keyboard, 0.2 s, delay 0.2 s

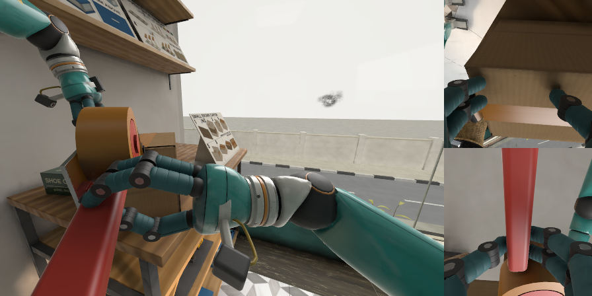R -117 93 141, -98 -10 -17, 13 -97 -22, 15, tips 0 -17 145, 12 16 146, -12 15 146. L -275 65 371, 35 94 5, -27 5 96, 70, tips 0 44 146, 12 -43 147, -12 -42 147. Base. Head -12 14. Camera 283, 0 24 97, 100 0 0

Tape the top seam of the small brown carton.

R> f1 w1 x15
